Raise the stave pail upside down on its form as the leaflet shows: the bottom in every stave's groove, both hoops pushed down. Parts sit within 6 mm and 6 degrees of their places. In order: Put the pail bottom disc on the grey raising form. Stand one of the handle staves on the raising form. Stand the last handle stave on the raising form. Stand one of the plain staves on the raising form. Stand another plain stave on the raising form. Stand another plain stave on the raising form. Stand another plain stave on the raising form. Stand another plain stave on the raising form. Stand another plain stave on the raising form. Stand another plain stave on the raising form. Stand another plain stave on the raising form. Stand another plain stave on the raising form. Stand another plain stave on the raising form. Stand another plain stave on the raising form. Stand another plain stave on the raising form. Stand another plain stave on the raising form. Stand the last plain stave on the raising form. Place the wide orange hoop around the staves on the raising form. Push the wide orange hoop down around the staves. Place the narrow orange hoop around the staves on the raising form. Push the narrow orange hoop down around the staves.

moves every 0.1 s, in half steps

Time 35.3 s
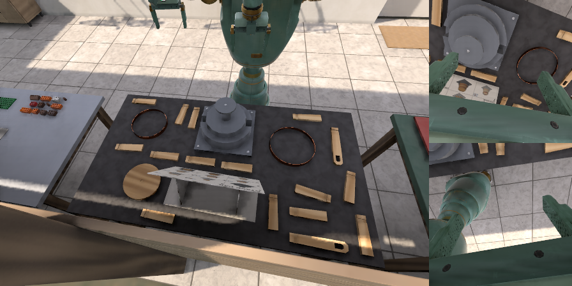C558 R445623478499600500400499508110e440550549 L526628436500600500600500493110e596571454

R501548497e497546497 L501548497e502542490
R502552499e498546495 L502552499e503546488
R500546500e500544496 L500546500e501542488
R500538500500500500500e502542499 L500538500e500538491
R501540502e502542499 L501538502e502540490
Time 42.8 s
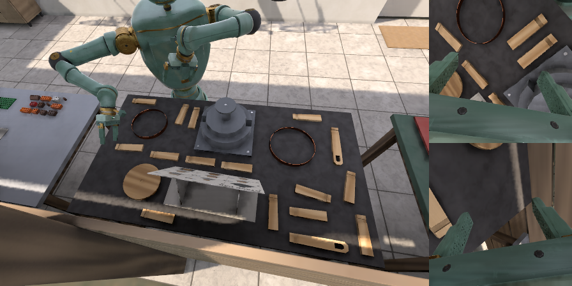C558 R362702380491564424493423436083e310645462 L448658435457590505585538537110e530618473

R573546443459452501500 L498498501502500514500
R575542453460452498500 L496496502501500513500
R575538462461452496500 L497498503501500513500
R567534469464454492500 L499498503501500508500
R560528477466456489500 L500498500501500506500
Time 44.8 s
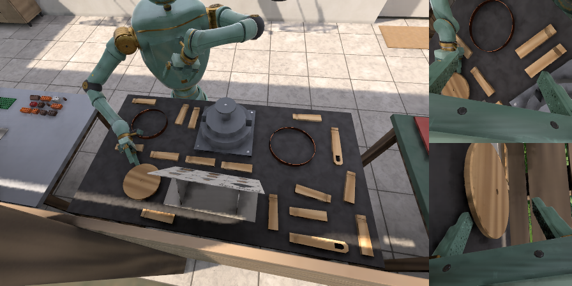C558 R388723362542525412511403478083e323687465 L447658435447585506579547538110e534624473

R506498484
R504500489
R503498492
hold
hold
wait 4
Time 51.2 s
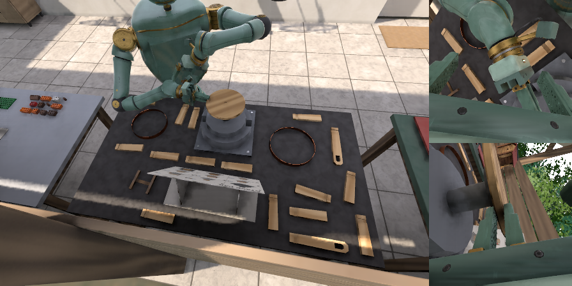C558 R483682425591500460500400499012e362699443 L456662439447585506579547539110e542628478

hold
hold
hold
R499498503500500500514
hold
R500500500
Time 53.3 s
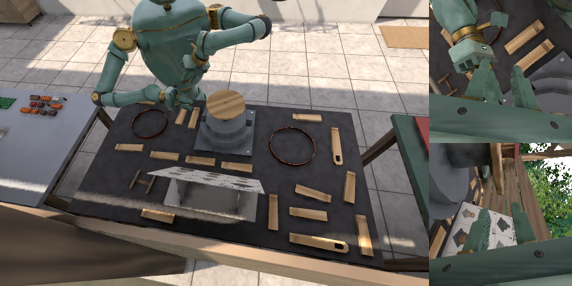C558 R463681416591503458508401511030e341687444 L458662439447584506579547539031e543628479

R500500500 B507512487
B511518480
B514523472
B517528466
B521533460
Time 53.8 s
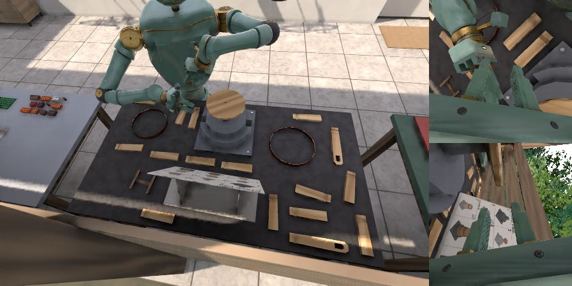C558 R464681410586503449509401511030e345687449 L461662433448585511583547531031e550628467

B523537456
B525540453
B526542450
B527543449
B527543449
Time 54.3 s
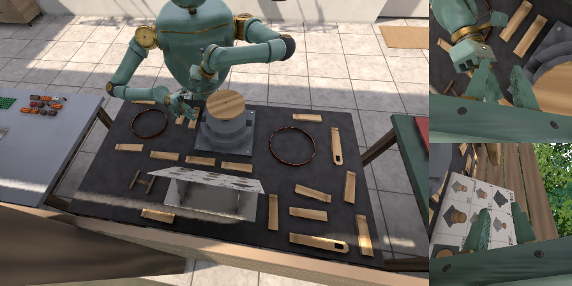C558 R466681399575503434511401509030e356687459 L468662422451584521587547515031e560628440

B527543449
B526541452
B524539454
B521535459
B519531463
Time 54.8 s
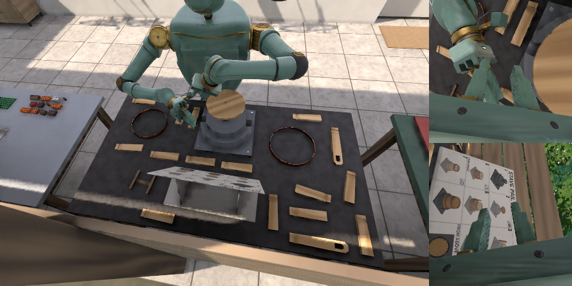C558 R466681389563503422513401507030e368687467 L471662411455584529588547500031e566628412

B516526469
B513520476
B509514483
B505509490
hold
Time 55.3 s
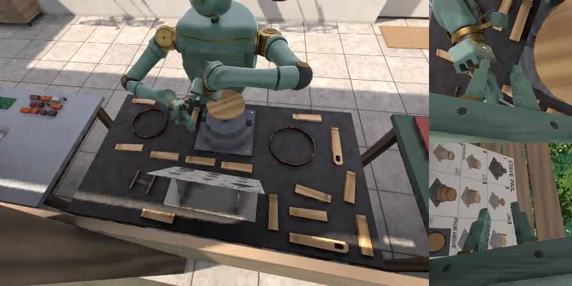C558 R465682384557503418513401506030e374687470 L472662407457584532588547494031e566628398

hold
hold
hold
hold
L522506499500496500526
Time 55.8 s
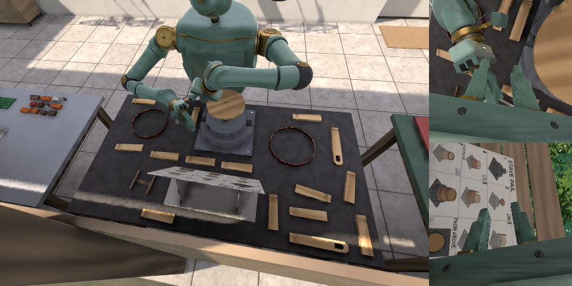C558 R465681384557503418513401506030e374687470 L473663407457584532588547494031e566628398

L544512495499488498500
L571516487498470495500
L588516482496452491500
L598510478496446491500
L597504476496444491500
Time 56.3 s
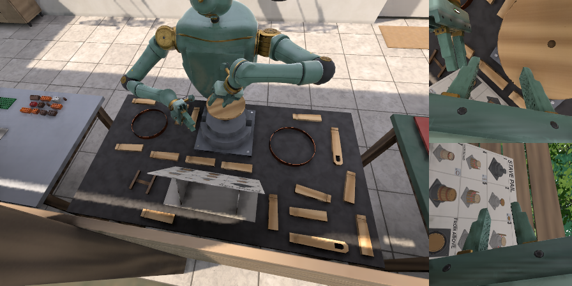C558 R465681385557503418513401506030e374687470 L494666402453587513587543525057e588629405

L598502473497444488500
L602502473499444487500
L605500474501446488500
R500500500 L607500475501446488500
L607504475503446488500
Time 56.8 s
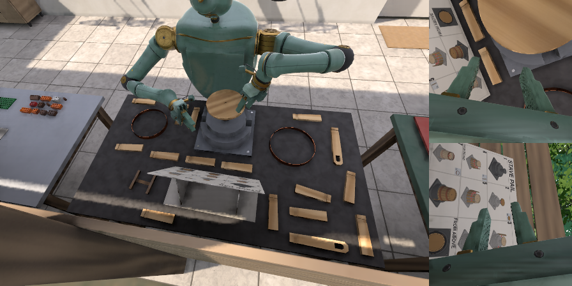C558 R465682384557503418513401506030e374687470 L522667395461592490566535566057e609630421

L608506477503448488500
L607510480504450489500
L608514482504450489500
R500500500 L607518484505452491500
L606522487507452490500
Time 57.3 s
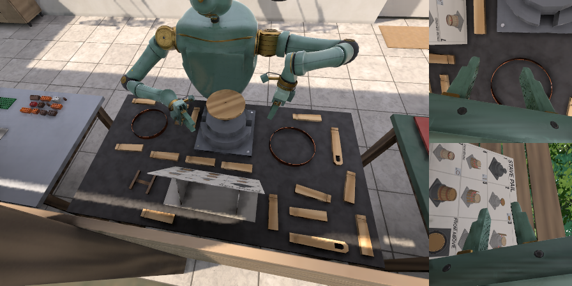C558 R465682384557503418513401506030e374687470 L551671390476595479531528591057e622635438

L607528489507452490500
L606530491507454492500
R500500500500502500500 L602534493506456495500
L603538495506456495500
L603542495508458494500
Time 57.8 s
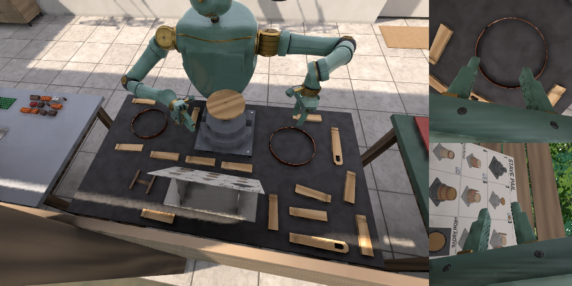C558 R465682384557503418513401506030e374687470 L580680388490597478492521597057e629642454

L599544497508458494500
L597546500507458497500e508518538
Re499504498 L595548501507458497500e507520534
L595552501507458497500e502514528
L593554502508458499500e502508523
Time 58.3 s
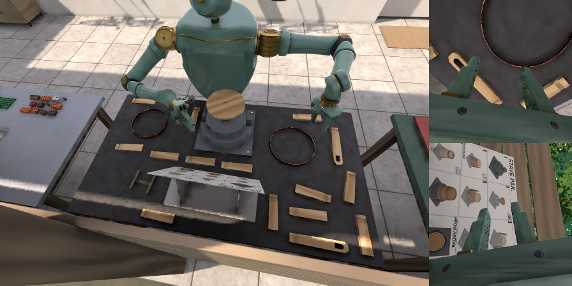C558 R465682384556503418513401506030e374688470 L606694388499599484455514588057e631647464

L590558505508456499500e499506518
L588560504508456499500e499508512
L588562506509454500500
R498500501 L585564508509452500500
L578566508510448502500
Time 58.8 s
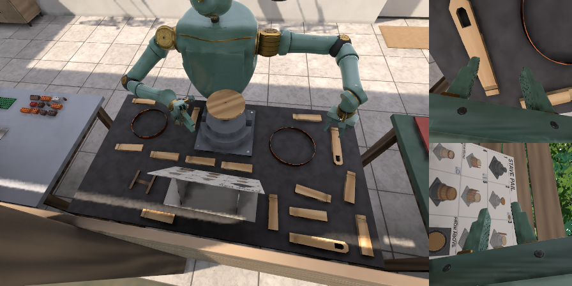C558 R465682384556503418513401506030e374688471 L629711390503600493422507562057e631648466

R500500500 L571566507508446503500
L560560506506446504500
L544550504506450504500
L525536502505464502500
L513524501503478501500
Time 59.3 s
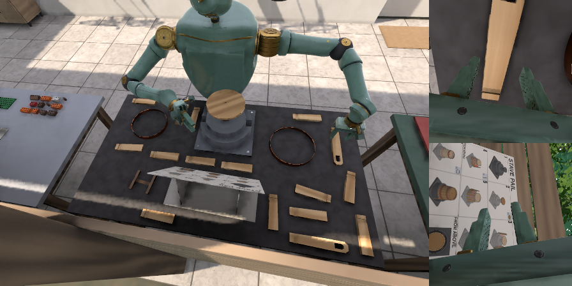C558 R465682384556503417513401506030e374688470 L641725392501600501403500524057e630647460

L504510500500490500500
L503502501
hold
L500500500500500500500
hold
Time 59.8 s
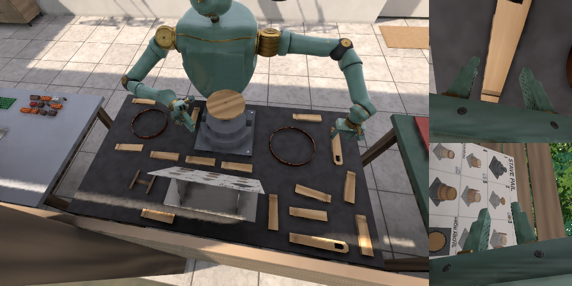C558 R465682384556503418513401506030e374688470 L641726392501600501402500521057e630647459

hold
L501510502
L501522502
L500528500
L500530500
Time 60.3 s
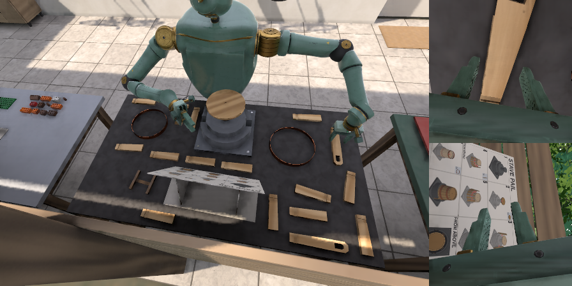C558 R465682384556503418513401506030e374688471 L642731392501600501402500521057e630647457

L500528500
L500522500
L500514500
L499508503
hold
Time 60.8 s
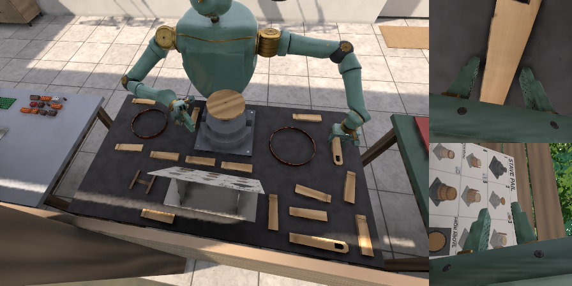C558 R465682384556503418513401506030e374688470 L642735392501600501402500521057e629647455

hold
L500500500
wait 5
L500498500
hold
hold
hold
L500500500500500500473
hold
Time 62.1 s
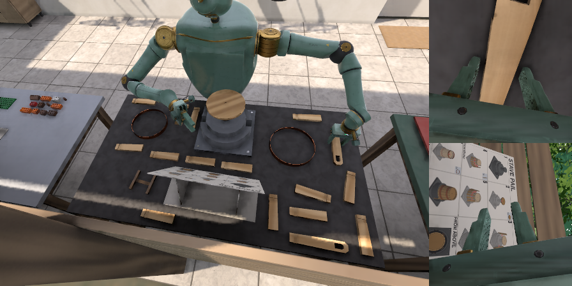C558 R465682384556503418513401506030e374688471 L642736392501600500402500521042e629647454

hold
hold
L500490500
L500476500
R511492504502498504500 L496458500503494501500
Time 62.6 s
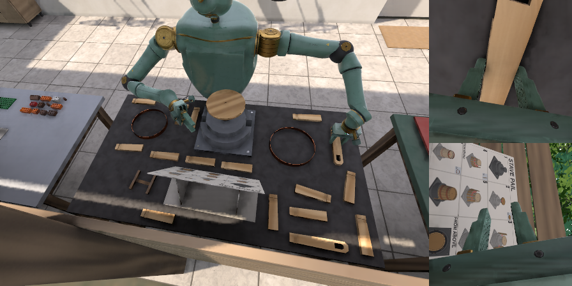C558 R465682384556503418513401506030e374688470 L642733391501600500402500521041e629647456

R529480506505496506500 L485444500510484502500
R546466510509494509500 L467436495518472505500
R555456515512492512500 L445434490526462508500
R558452517513490514500 L426436487528458509500
R559450519512488517500 L415438486526460510500
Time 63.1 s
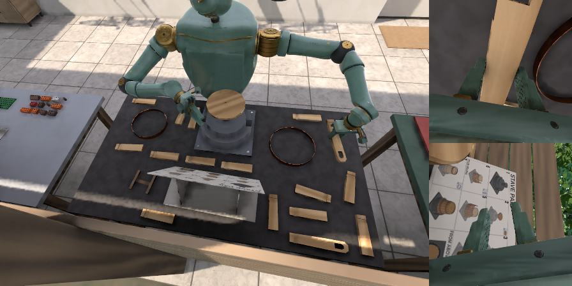C558 R477672387560514422521402499030e377679455 L630717390493598516400494493041e628645451

R557448520512490517500 L411442488525464511500
R556446521511490515500 L409444489521466512500
R557448520511490515500 L405444490520466515500
R558448517511490515500 L404444493518466516500
R558448517511490515500 L405446495517466514500
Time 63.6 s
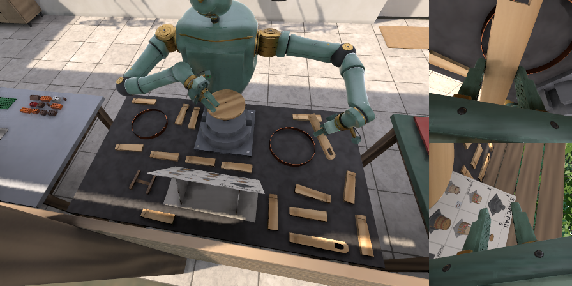C558 R493658391564531430535407492030e388661434 L606702387474592529409488460041e625642442

R559450519511490515500 L404444497516466517500
R561452518510490517500 L404442497515468518500
R565454517510490517500 L406442501515468518500
R568458515510490517500 L407440503514466520500
R570464514511488519500 L407438503512466521500
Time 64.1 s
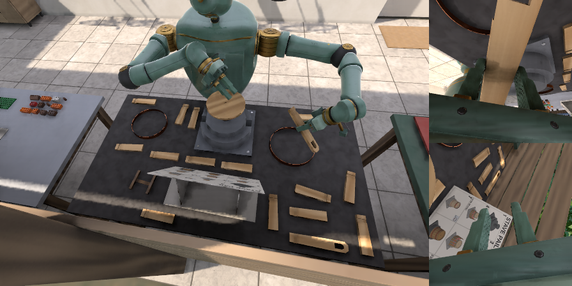C558 R511645396565547440550415487030e406638423 L581687386452583529429483432041e624641440

R573470511512488521500 L407436503510466522500
R574478508510486522500 L409436502510466522500
R572492503511486524500 L412436500508464523500
R560506497510486522500 L416436499506464524500
R544514495508488518500 L427444498505472520500
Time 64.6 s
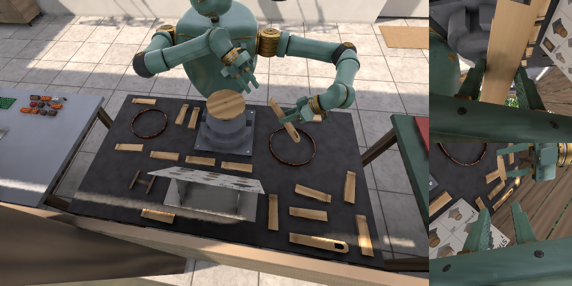C558 R530642397559566454569429486030e428624420 L557670386430570516458478412041e625641442

R525516493504492514500 L446460498501486513500e501490497
R510510493501496508500 L469478499501494506500
R503504497501498502500
R501500502
hold
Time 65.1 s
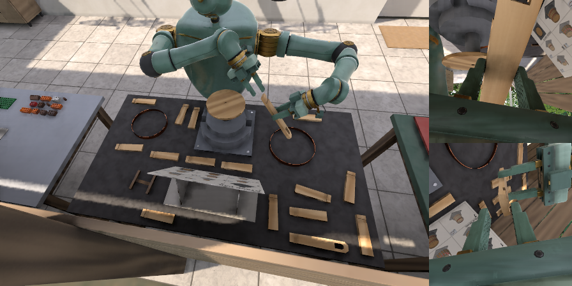C558 R534644396556572459574434487030e433623420 L549665385425565512465476409041e625640441

hold
B500501498
B498505493
B496509486
B494514478
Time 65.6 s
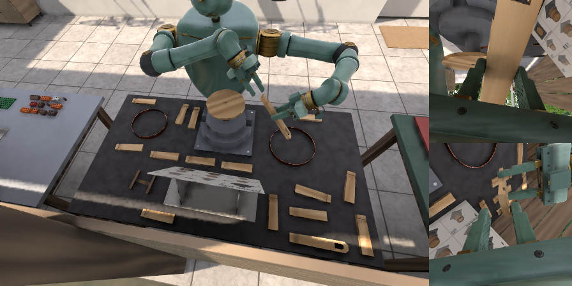C558 R533644395555571457574434485030e433623422 L549665384426565513463476410041e625640439

B492519471
B490524464
L501498502 B488527458
B487531452
B486535447
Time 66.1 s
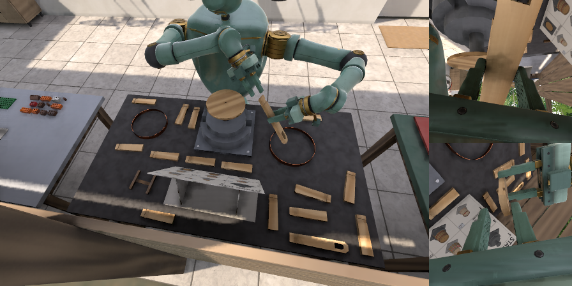C558 R532644394549571450571434475030e436623434 L545665381428566524451476416041e629640424

B485537443
B484540440
B484541438
B484542436
B483543435
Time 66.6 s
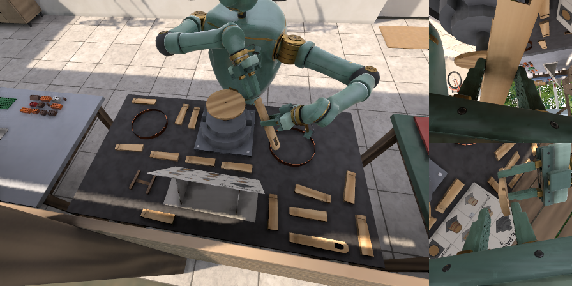C558 R529644393536571440563434459030e444623454 L539665377436565540433476430041e630640400

B483543435
B484543435
B484541438
B484538441
B486536445
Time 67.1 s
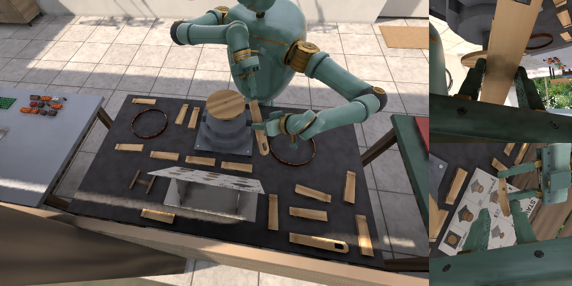C558 R525644392521572433552434446030e458623471 L531665374447565554418476448041e625640375

B487533450
B487530454
B489526460
R499498503 B491522466
B493517474
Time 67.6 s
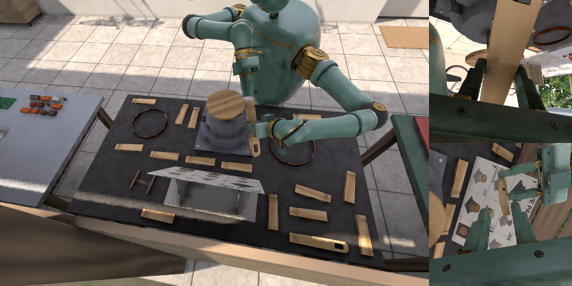C558 R522644392509571431542434438030e469623481 L526665373456565562411476462041e618640358

B494513481
B496508488
hold
hold
R500500500
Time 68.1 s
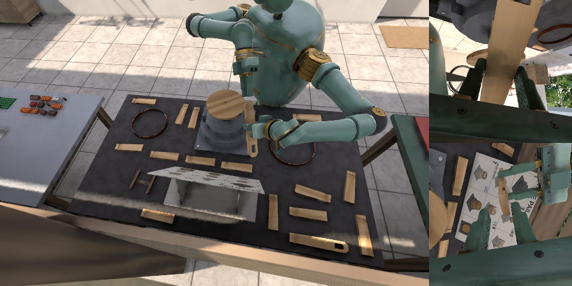C558 R522644392507571430540434436030e472623483 L524665373459565563409476465041e616640354

R504504489498498501500
R507510481499496503500
R504514480499496503500
R502514481
R503510488
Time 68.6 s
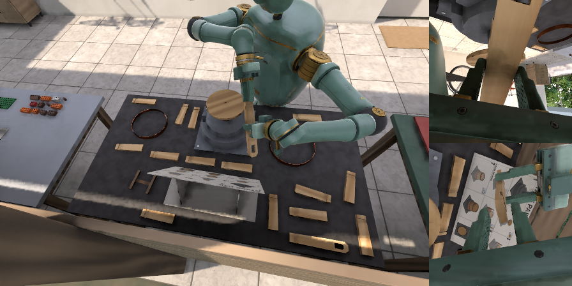C558 R523647387507571430542434437030e474626480 L524665373459565563409476465041e616640355

R501506493
hold
hold
R501500502500500500470
hold
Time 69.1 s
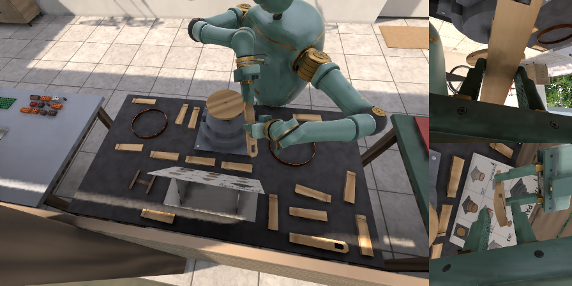C558 R523648386507571430542434438021e474627479 L524665373459565563409476465041e616640355

hold
hold
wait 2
L501498502500500500533
hold
hold
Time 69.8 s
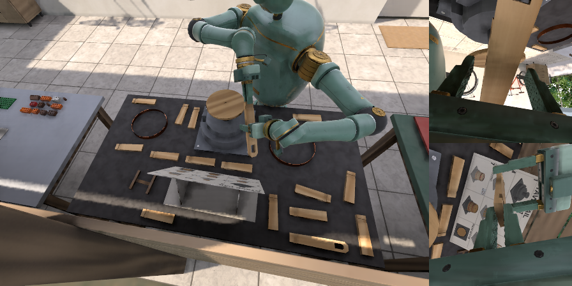C558 R523648386507571430542434437011e474627479 L524665373459565563409476465074e616640355

hold
L504494494
L510482484
R502498505503504497500 L520480476495494498500
R507500515508514490500 L526488471485486491500
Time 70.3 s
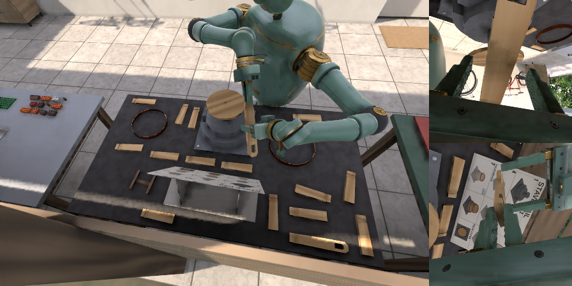C558 R523648387507572431541434436011e474626479 L526662370458567562410476464074e618640355

R507502521513526481500 L541504464476478485500
R506502524516536473500 L558524449469470479500
R507502525521540469500 L570540435468468477500
R509502525523544468500 L573550428470472476500
R509500525521544469500 L569556425472476477500
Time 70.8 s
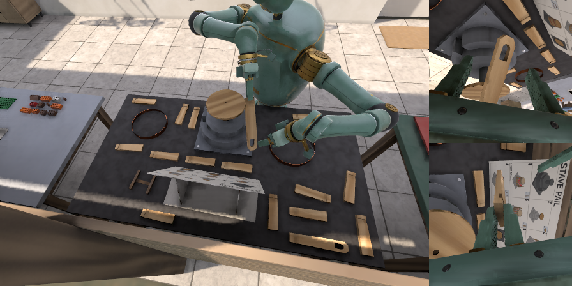C558 R525649393506581441500441419011e477619480 L542669355460586531417480448074e629642360

R510500526522546470500 L566558422476478476500
R509500529523546472500 L563556421478482477500
R511500530523546474500 L559558418479482479500
R511500528523548474500 L554558416479484479500
R511502528522548477500 L552558415481486478500
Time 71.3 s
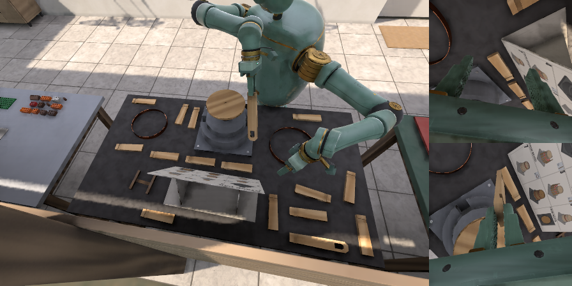C558 R528650400506590457451465420011e481609481 L558685333475597507424485437074e635644363

R510502526523548478500 L549558414484486479500
R510502526524550480500 L548558412484486479500
R511504524522550481500 L545556411483486477500
R508506523523550483500 L544556412483488477500
R505508522524550485500 L539558412483488477500
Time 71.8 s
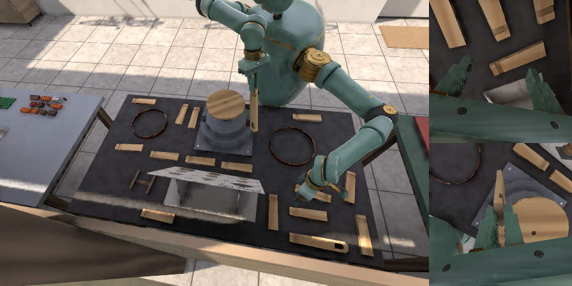C558 R530651407508596475415493448011e487602482 L571700309495599491430490429074e630644360

R503508521523552487500 L538558410482488475500
R500510520522554490500e515490495 L538558410481488473500e441504472
R497514517522554490500e503512488 L536558411482488471500e426504472
R494518516521552493500e494526483 L532556415481486467500
R490518511520548495500e493528484 L528558421481486463500
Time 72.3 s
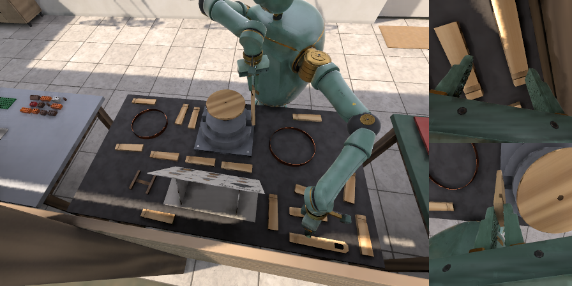C558 R530655411509599491400509496011e489602480 L582716285523595478438497422074e611646353

R489518509515538495500e490526487 L522550442482488466500
R488516508510524498500e489520494 L513536470487492477500
R490510507504512500500e492512497 L506518489492496488500
Re496506500 L503506497
R501500502 L502500499497500499500
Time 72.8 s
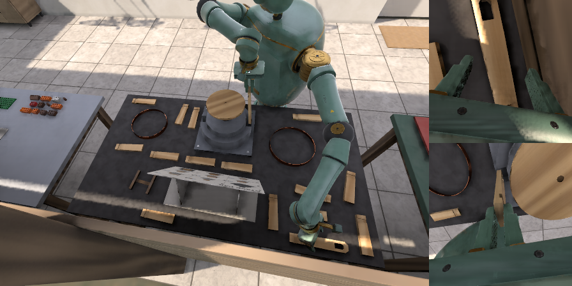C558 R527658413510599498402510517011e487606478 L585724277541587472443501418074e596652351

hold
hold
R500514500501500497500
R497532499500500496500
R496548500 L498500501
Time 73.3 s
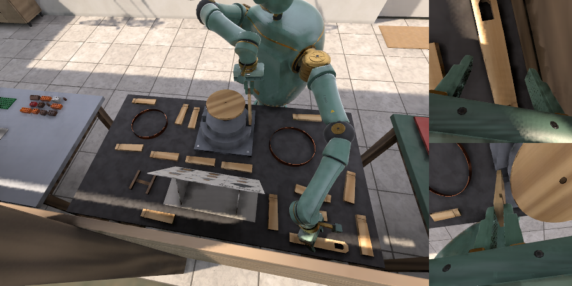C558 R527662413511599498402512517011e486609477 L585724277541587471443500418074e596652351

R495556502 L498502501
R497558503 L502510499499500498500
R499552503 L502520499
R496538502501500502500 L500528500
R496526502 L502530499
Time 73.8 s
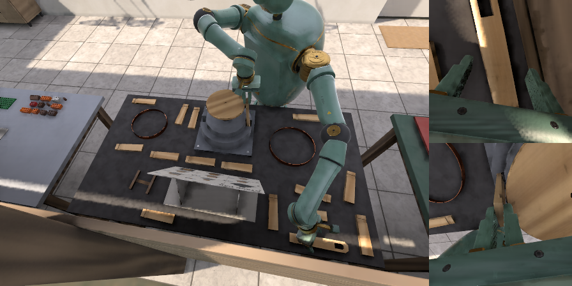C558 R526676413511599498402511517011e482616476 L585729276542586471443500418074e594654351

R496514502 L502526499
R495506502 L500522500
R495502502499500498500 L499514503
R496500502 L499508503
R498500501499500498500
